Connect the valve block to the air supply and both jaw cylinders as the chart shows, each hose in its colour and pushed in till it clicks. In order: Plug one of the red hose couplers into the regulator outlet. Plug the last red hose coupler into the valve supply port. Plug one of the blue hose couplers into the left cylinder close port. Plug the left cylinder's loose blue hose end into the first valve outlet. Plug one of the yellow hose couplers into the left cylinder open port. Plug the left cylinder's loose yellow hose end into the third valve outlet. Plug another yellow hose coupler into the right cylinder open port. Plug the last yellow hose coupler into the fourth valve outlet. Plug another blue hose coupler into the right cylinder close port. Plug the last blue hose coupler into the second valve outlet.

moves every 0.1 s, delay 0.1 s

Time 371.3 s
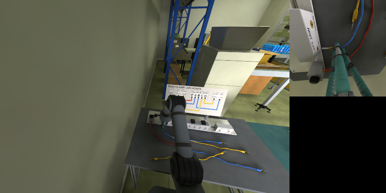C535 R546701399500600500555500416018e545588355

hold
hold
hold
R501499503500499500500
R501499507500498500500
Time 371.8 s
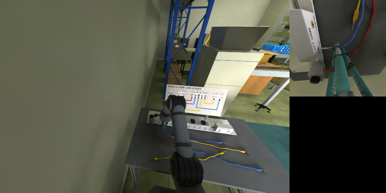C535 R546701400500600500555500416018e545588355

R502500508
R502500509
R502500510
R502499511
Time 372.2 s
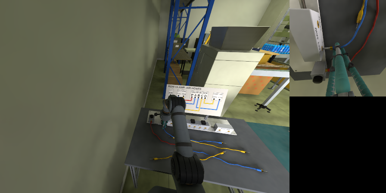C535 R546701403500600499556499417018e545591356

R503499512
R503500513
R503500515501500500504
R504500516
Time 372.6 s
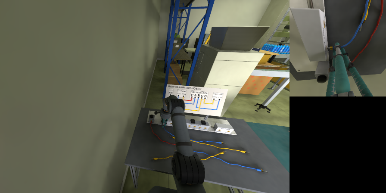C535 R547701408500600498556499417018e546595359

R504500517
R504501516
hold
hold
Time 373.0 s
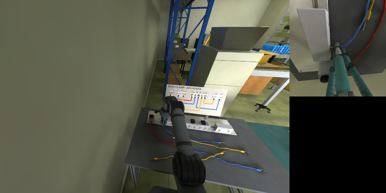C535 R548701411499600497556498417018e547601361

R502500507
R502500503
R501500500
R501500498
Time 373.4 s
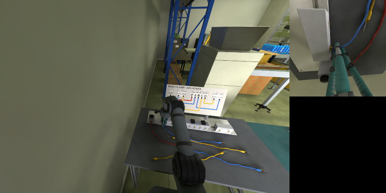C535 R548701410499600499556500417018e547599359

hold
hold
R501500501
R502500504
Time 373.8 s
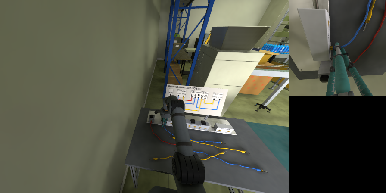C535 R548701410500600500556500417018e547597359

R502500507
R502500510
hold
hold
